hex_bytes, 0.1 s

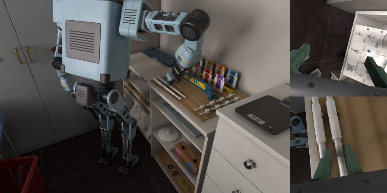R 142 614 1092, -28 82 50, 87 0 49, 26. L -475 994 1393, 46 80 38, 73 -58 36, 110. Base. Camera 1435, -1 55 84, 100 3 0

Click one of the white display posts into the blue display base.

804804824800800800C3C800800800800800800000800800800
